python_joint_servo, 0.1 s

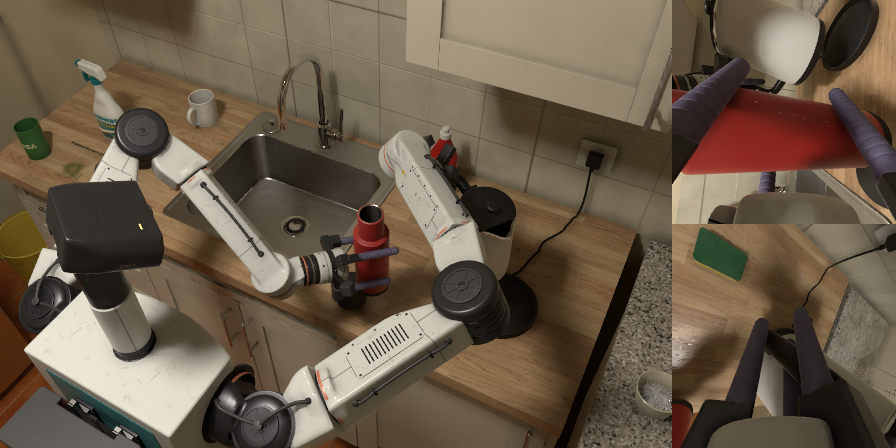R joints 116 38 67 89 47 90 -49, 783 -257 233, 53 -28 -80, 79 -17 59, 35. L joints 114 12 57 123 -23 72 42, 563 -191 210, 74 -66 -15, -40 -25 -88, 103. Torso joints 788. Camera -250 -617 1328, 56 37 -74, 50 -86 -6
right.servo_j([2.022, 0.667, 1.170, 1.562, 0.816, 1.572, -0.852])
right.gripper.move(0.035)
left.servo_j([1.986, 0.215, 1.000, 2.154, -0.410, 1.256, 0.736])
left.gripper.move(0.103)
torso.move(0.788)

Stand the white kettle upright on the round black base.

right.servo_j([2.007, 0.666, 1.105, 1.523, 0.805, 1.586, -0.926])
right.gripper.move(0.026)
left.servo_j([2.022, 0.328, 0.957, 2.202, -0.448, 1.189, 0.739])
left.gripper.move(0.093)
